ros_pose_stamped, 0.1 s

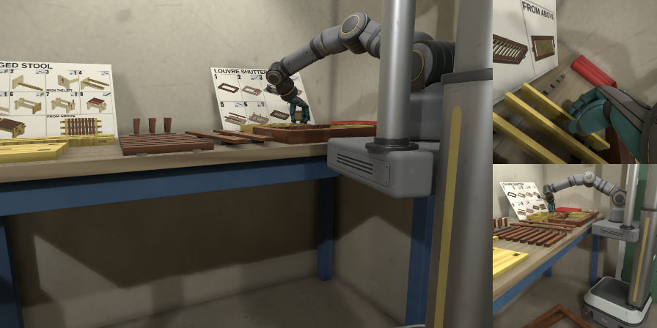R 605 131 835, 18 1 -98, 21 -98 3, 12, tips 13 27 105, 18 51 106, 4 52 105. Base. Camera -605 500 893, 98 -13 -17, -14 -99 -2
pose: {position: {x: 0.6049, y: 0.1313, z: 0.8350}, orientation: {x: 0.990, y: 0.108, z: 0.092, w: 0.007}}
gripper: {position: 0.0116}
thumb: {thumb_x: 0.0127, thumb_y: 0.0274, thumb_z: 0.1050}
index: {index_x: 0.0179, index_y: 0.0515, index_z: 0.1056}
middle: {middle_x: 0.0036, middle_y: 0.0517, middle_z: 0.1052}
base: {forward: 0.0000, left: 0.0000, turn_left: 0.000}

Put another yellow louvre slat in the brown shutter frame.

pose: {position: {x: 0.6049, y: 0.1312, z: 0.8351}, orientation: {x: 0.990, y: 0.108, z: 0.092, w: 0.007}}
gripper: {position: 0.0074}
thumb: {thumb_x: 0.0127, thumb_y: 0.0314, thumb_z: 0.1050}
index: {index_x: 0.0179, index_y: 0.0475, index_z: 0.1056}
middle: {middle_x: 0.0036, middle_y: 0.0487, middle_z: 0.1052}
